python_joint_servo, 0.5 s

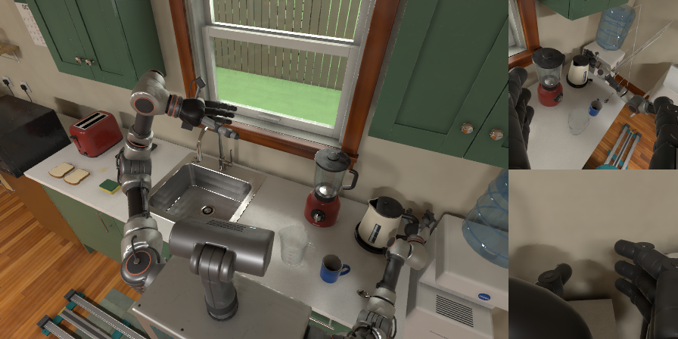R joints 36 16 -2 65 37 -12 68, 868 -462 153, 100 0 0, 0 -100 0, 45, tips 0 -32 145, 23 30 147, 0 30 147, -23 30 147. L joints 99 46 -29 98 -73 88 -73, 441 183 680, 46 -79 -40, -82 -56 16, 126, tips 0 76 145, 23 -74 147, 0 -74 147, -23 -74 147. Torso joints 800. Base. Camera -166 -189 1128, 67 33 -66, 44 -90 -1
right.servo_j([0.636, 0.284, -0.039, 1.134, 0.650, -0.217, 1.185])
right.gripper.move(0.045)
right.move_thumb(0.000, -0.032, 0.145)
right.move_index(0.023, 0.030, 0.147)
right.move_middle(0.000, 0.030, 0.147)
right.move_ring(-0.023, 0.030, 0.147)
left.servo_j([1.732, 0.805, -0.509, 1.705, -1.268, 1.539, -1.277])
left.gripper.move(0.126)
left.move_thumb(0.000, 0.076, 0.145)
left.move_index(0.023, -0.074, 0.147)
left.move_middle(0.000, -0.074, 0.147)
left.move_ring(-0.023, -0.074, 0.147)
torso.move(0.800)
base.move(0.000, 0.000, 0.000)

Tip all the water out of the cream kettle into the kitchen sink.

right.servo_j([0.638, 0.282, -0.037, 1.132, 0.647, -0.219, 1.185])
right.gripper.move(0.013)
right.move_thumb(0.000, 0.000, 0.148)
right.move_index(0.023, 0.020, 0.153)
right.move_middle(0.000, 0.020, 0.153)
right.move_ring(-0.023, 0.020, 0.153)
